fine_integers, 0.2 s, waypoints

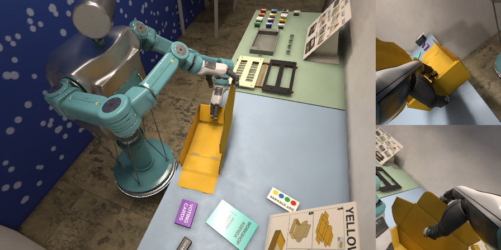R 579 62 1056, 25 19 -95, 94 19 28, 70, tips 15 4 125, 21 89 126, 4 89 126. L 521 134 821, 1 -5 -100, -11 99 -5, 53, tips 15 -21 124, 21 -91 126, 4 -88 124. Base. Camera 763 -569 1590, -33 57 -75, 91 39 -11
57931,6245,105599,18937,23695,4743,6992,1530,440,12467,2077,8916,12570,404,8949,12558,52139,13354,82110,-1690,31326,-820,5277,1545,-2141,12446,2142,-9055,12583,441,-8781,12443,0,0,0

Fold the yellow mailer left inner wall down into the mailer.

57964,6254,105586,18934,23699,4746,7035,1537,447,12469,2076,8884,12573,432,8983,12549,52127,13430,81808,-1694,31384,-86,4553,1545,-3041,12446,2142,-9255,12583,441,-8759,12560,9,0,-1
